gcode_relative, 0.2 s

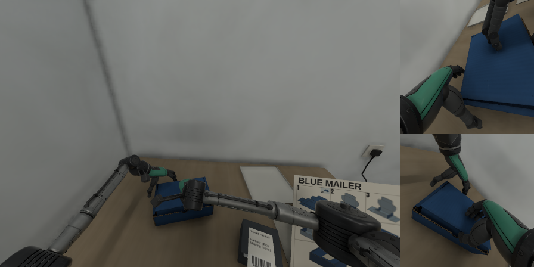R 505 12 848, 10 2 -100, 99 14 10, 49, tips 17 19 124, 21 82 125, 4 84 126, -13 84 121, -27 82 109. L 617 121 801, -7 -5 -100, -60 80 0, 96, tips 15 22 117, 21 -116 118, 4 -117 119, -12 -117 116, -28 -113 96. Base. Camera 144 -9 1339, 88 -9 -46, -10 -100 1

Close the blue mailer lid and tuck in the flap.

T1 G91 G1 X-5.8 Y-0.7 Z-8.4 A-0.2 B2.4 C0.0 S41.8
T1 M100 (index) 1.3 1.1 0.0
T1 M100 (middle) 0.0 -1.9 -0.9
